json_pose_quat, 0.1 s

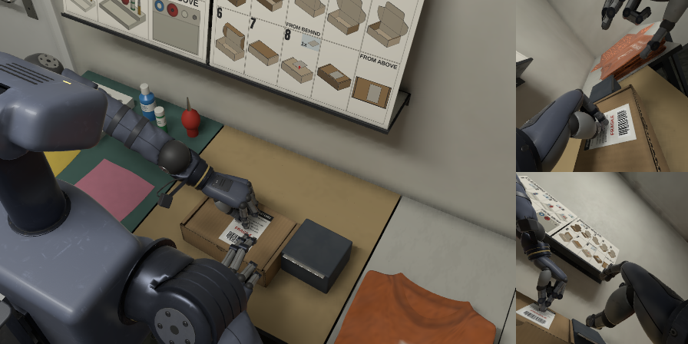R 305 -145 175, 94 3 -33, 33 1 95, 79, tips 15 0 125, 24 94 126, 7 94 126, -10 40 66, -21 40 59. L 432 -67 85, 5 -34 -94, -16 93 -34, 0, tips 7 -45 123, 17 -47 124, 6 -43 74, -10 -41 66, -21 -39 59. Base. Camera -189 -482 1135, 56 34 -76, 50 -87 -2
{"right": {"position": [0.305, -0.145, 0.175], "rotation": [0.402, 0.567, 0.584, 0.418], "gripper": 0.079, "thumb": [0.015, 0.000, 0.125], "index": [0.024, 0.094, 0.126], "middle": [0.007, 0.094, 0.126], "ring": [-0.010, 0.040, 0.066], "little": [-0.021, 0.040, 0.059]}, "left": {"position": [0.432, -0.067, 0.085], "rotation": [0.013, -0.085, 0.981, -0.172], "gripper": 0.000, "thumb": [0.007, -0.045, 0.123], "index": [0.017, -0.047, 0.124], "middle": [0.006, -0.043, 0.074], "ring": [-0.010, -0.041, 0.066], "little": [-0.021, -0.039, 0.059]}, "base": [0.000, 0.000, 0.000]}

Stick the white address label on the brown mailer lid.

{"right": {"position": [0.304, -0.148, 0.177], "rotation": [0.404, 0.567, 0.583, 0.418], "gripper": 0.096, "thumb": [0.015, -0.012, 0.123], "index": [0.023, 0.102, 0.125], "middle": [0.007, 0.106, 0.125]}, "left": {"position": [0.432, -0.067, 0.084], "thumb": [0.015, -0.042, 0.125], "index": [0.017, -0.050, 0.125], "middle": [0.006, -0.043, 0.073]}}
